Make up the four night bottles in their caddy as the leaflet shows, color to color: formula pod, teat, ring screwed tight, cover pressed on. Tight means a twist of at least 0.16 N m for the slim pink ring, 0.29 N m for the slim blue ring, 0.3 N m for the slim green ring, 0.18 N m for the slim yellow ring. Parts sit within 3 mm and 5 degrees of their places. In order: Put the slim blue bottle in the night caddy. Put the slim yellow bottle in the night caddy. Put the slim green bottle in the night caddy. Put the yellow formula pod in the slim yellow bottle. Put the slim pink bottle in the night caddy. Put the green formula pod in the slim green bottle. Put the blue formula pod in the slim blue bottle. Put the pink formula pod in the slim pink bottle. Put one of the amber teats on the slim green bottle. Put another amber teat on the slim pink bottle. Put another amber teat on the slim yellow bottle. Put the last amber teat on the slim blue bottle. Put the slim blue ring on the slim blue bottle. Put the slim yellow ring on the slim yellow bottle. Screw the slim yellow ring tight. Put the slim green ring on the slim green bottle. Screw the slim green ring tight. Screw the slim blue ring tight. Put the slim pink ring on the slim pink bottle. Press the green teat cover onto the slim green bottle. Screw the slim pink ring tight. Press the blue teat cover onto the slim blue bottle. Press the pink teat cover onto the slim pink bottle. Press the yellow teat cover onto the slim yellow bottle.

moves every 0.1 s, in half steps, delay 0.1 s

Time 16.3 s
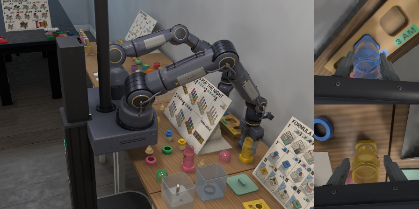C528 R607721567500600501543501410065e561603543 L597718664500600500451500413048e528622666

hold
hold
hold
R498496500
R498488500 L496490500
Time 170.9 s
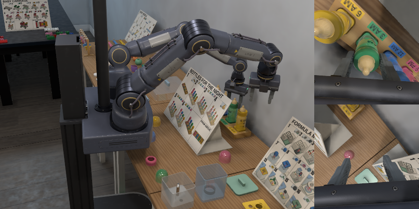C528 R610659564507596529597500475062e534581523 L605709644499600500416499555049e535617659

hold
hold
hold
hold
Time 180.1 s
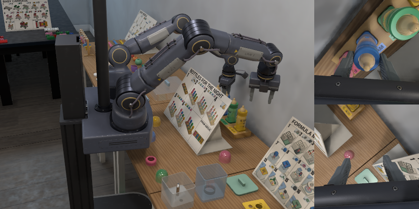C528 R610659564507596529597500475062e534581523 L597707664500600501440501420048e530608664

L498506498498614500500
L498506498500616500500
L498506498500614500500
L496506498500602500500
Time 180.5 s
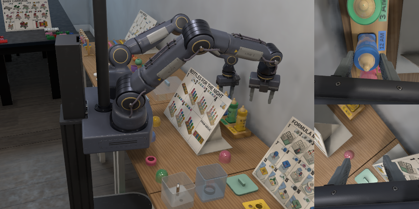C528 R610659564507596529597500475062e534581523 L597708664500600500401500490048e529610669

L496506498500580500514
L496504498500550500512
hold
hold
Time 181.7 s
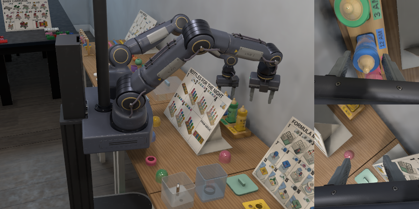C528 R610659564507596529597500475062e534581523 L597708664500600500401500488060e529610670

L500496500500388500500
L498498500500388500500
L498500498500388500500
L498500500500386500500
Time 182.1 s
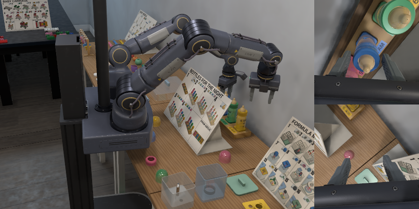C528 R610659564507596529597500475062e534581523 L597708664500600500441500419060e530608666

L498498500500390500500
L496498502500392500500
L496498500500388500500
L496498498500388500500
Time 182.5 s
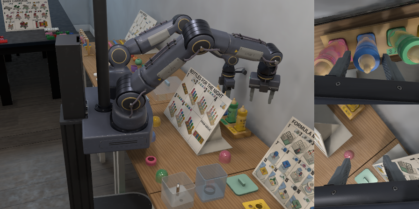C528 R610659564507596529597500475062e534581523 L597708664500600500518500402060e531607660

L498500498500388500500
L498498498500388500500
L498498500500388500500
L498496502500388500500
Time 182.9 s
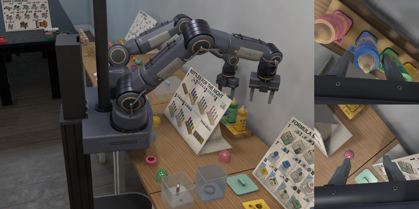C528 R610659564507596529597500475062e534581523 L597708664500600500584500446060e532606654

L500498502500388500500
L498498500500390500500
L498498498502392500500
L498496500502404500500
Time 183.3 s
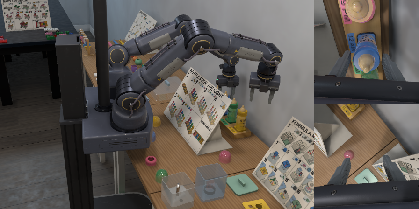C528 R610659564507596529597500475062e534581523 L597708664500600499597501525060e533606649

L498498498500420500500
L498498500500452500500
L498498500
hold
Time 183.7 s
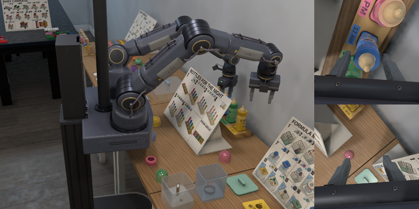C528 R610659564507596529597500475062e534581523 L597708664499600500575500566060e534607644

L496500500500500498485
hold
L498498500
hold
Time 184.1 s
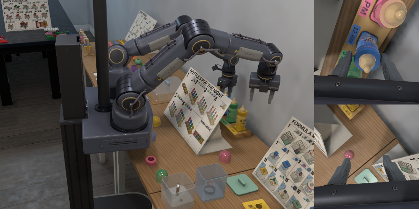C528 R610659564507596529597500475062e534581523 L597708664500600500575500567048e533606644

L498498500500506500500
L498498500500532500500
L498498500500564500500
L498498500500590500500
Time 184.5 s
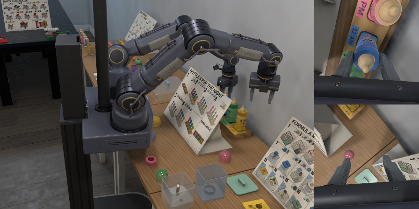C528 R610659564507596529597500475062e534581523 L597708664500600500584500554048e533606645

L498498500500604500500
L498500500500612500500
L498500500498612500500
L498500500498610500500
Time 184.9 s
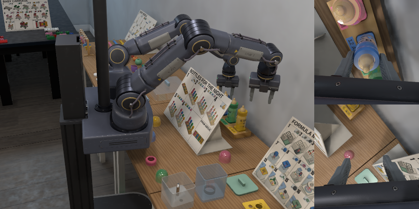C528 R610659564507596529597500475062e534581523 L597708664499600500598501482048e533606650

L498500500500612498500
L498500500500610498500
L500500500498610500500
L500500500498612500500
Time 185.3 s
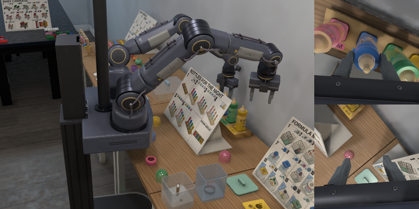C528 R610659564507596529597500475062e534581523 L597708664500600500554501416048e532606656

L498500500500612500500
L496500500500610498500
L496500500498612498500
L498500498498612500500
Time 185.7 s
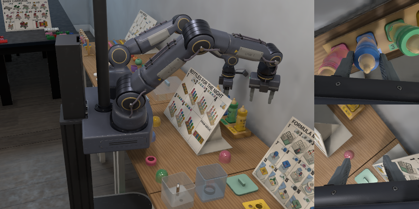C528 R610659564507596529597500475062e534581523 L597708664500600501476501403048e531607662

L498500498500614500500
L498500498500610500500
L498502498500610500500
L498502498498612500500
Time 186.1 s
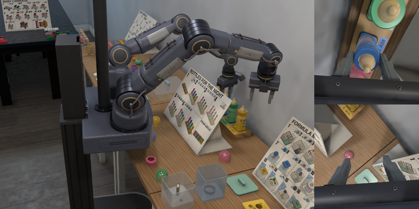C528 R610659564507596529597500475062e534581523 L597708664500600501413500451048e529609667

L498502498498610500500
L498502498500598500500
L496502500500586500505
L498502500500550500500
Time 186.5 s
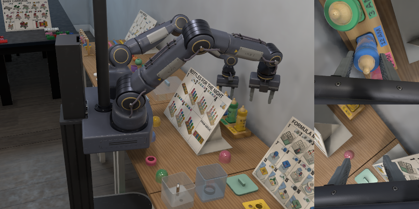C528 R610659564507596529597500475062e534581523 L597709664500600500403500523047e529611672

hold
L498500500
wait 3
L498500500500502500514
hold
hold
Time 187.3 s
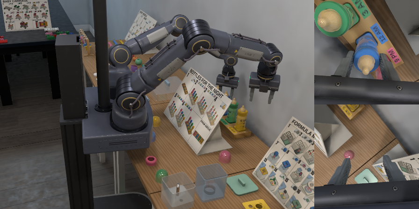C528 R610659564507596529597500475062e534581523 L597709664500600500407500536048e529612673

hold
hold
hold
L498494500
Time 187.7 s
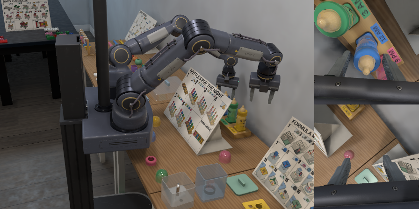C528 R610659564507596529597500475062e534581523 L597709664500600500407500537062e529612673

L498488500
L498472500
L496454498
L496436496
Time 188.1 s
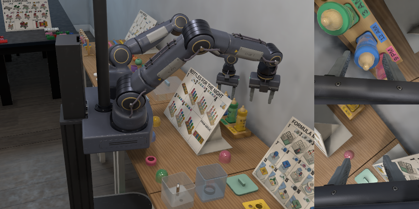C528 R610659564507596529597500475062e534581523 L597705664500600500407500537062e528611673

L495418494
L495408489
L490406481
L482410466
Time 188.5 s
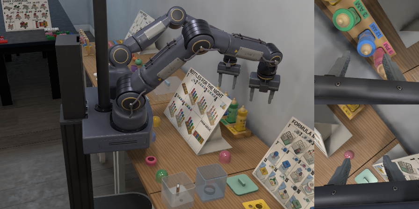C528 R610659564507596529597500475062e534581523 L596688662500600500407500537062e524602672

L472418449
L461430436
L451440425
L449448419
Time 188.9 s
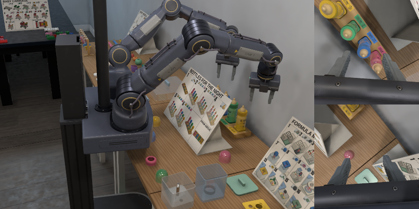C528 R610659564507596529597500475062e534581523 L590672651500600500407500537062e517590668

L448450413
L448448411
L446448413
L447452417
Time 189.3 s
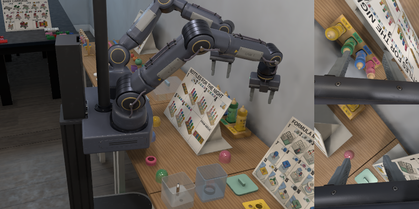C528 R610659564507596529597500475062e534581523 L579661633500600500407500537062e510581663

L446452413
L448454415
L448454415
L451452417
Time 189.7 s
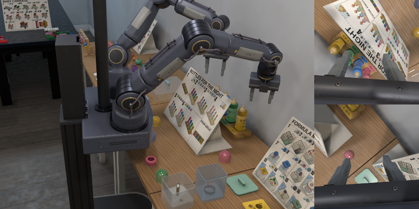C528 R610659564507596529597500475062e534581523 L568651614500600500407500537062e505574657

L450448415
L450446411
L448450409
L446454409
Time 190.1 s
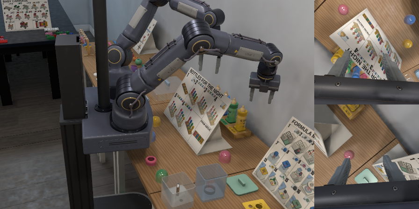C528 R610659564507596529597500475062e534581523 L558641596500600500407500537062e501570650

L444456412
L449484421
L454534433
L466576451
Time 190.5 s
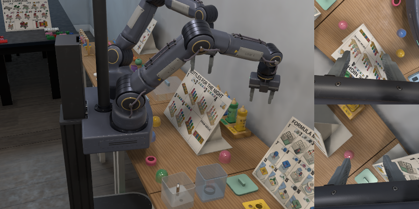C528 R610659564507596529597500475062e534581523 L547636578500600500407500537062e499568641

L478590468
L488596479
L493600489
L495600494
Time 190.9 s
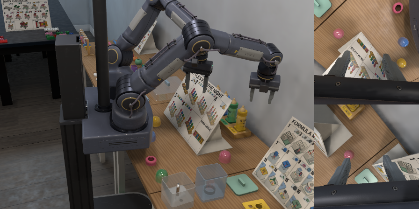C528 R610659564507596529597500475062e534581523 L544655571500600500407500537062e504571635

L498596498
L498590498
L498588498
L496586496
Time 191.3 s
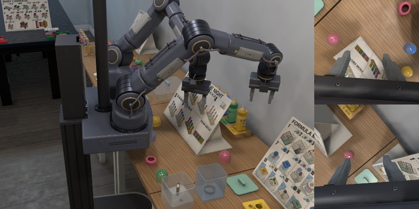C528 R610659564507596529597500475062e534581523 L543676570500600500407499537062e510577630

L494584497
L494574499
L496556500
L496534502
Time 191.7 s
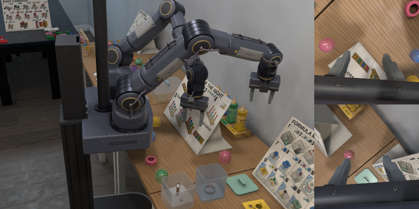C528 R610659564507596529597500475062e534581523 L543693569500600500407499537062e516583624

L496514502
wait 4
L498498502
hold
hold
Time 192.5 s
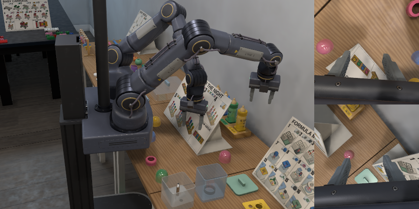C528 R610659564507596529597500475062e534581523 L543696570500600500407500537062e518585623

B496500503
B485501514
B470501530
B457501544
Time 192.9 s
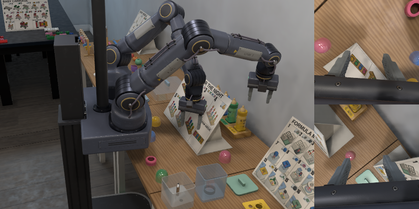C528 R607660568506596529597501478062e532581524 L540696571499600500406499534062e515585624

B447501553
B442501557
B444501556
B449501551
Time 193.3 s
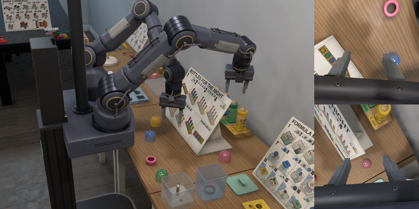C528 R585659587502596530600500493062e520580531 L518696580500600500402500520062e488585628

B459501541
B474501526
B489501511
hold
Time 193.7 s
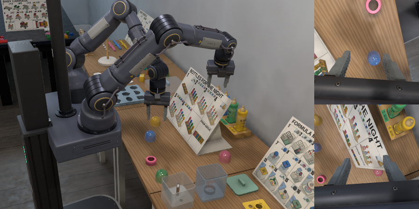C528 R569659598499596530600500504062e510581537 L504696584500600500400500509062e466586628

L500500502
hold
hold
hold
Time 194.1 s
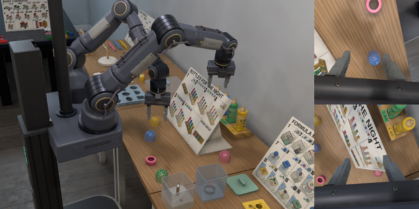C528 R570659598499596530600500504062e509581537 L504696584500600500400500509062e465585628

hold
R498500498 L498500498
R494506483 L495512489500502500500
R490514463 L489526475
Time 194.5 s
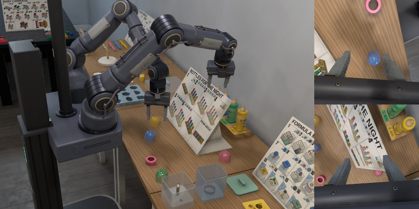C528 R570659597499596530600500504062e509581537 L504696584500600500400500509062e465585628

R485526437 L487544457500504500500
R481536418 L487556441500506500500
R478540410 L484560431500508500500
R476538410 L482556430500508498500
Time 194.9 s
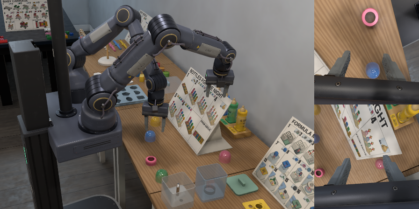C528 R567666583499595530600500503062e506579530 L502706574499600500401499513062e470591620

R476538410 L481554436500508498500
R478538412 L482550446
R483534419 L488542467
R486530425 L494532485498502500500
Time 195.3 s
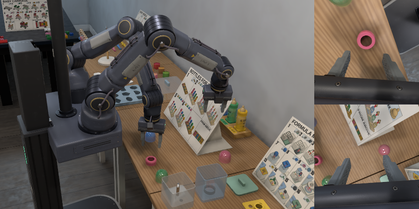C528 R563674564499595530600500504062e502577520 L499718561500600501401500517062e473600607

R488524445 L498516496
R488520463
R492510483 L498498500500500498500
hold
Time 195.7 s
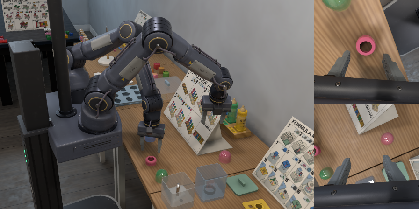C528 R561680553499595530600500504062e501578515 L499721560500600500402500518062e474603605

hold
hold
hold
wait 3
L498522500
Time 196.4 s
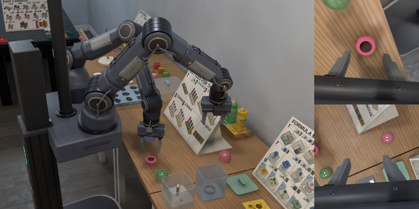C528 R561680553499596530600500504062e501578515 L499721560500600500402500518062e474603604

L498544498
L500554498
L502550500
R496498502 L500544502
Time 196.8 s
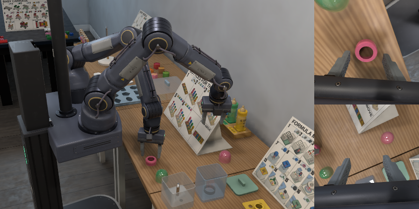C528 R561680553499596530600500504062e501578515 L499730559500600500402500518062e476608602

L498534504
L498518502
hold
R498498500
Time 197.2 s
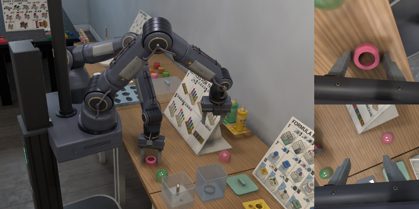C528 R561680553499596530600500504062e501578515 L499736560500600500402500518062e477614600

L498498500500500500479
hold
hold
hold
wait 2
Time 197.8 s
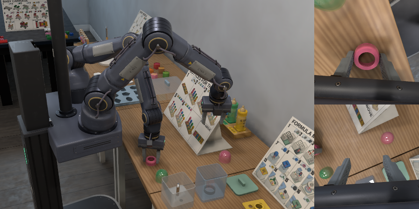C528 R561680553499596530600500504062e501578515 L499736559500600500402500518048e477614600

hold
L498492502500500500492
L500480502
L498460500
L496442500
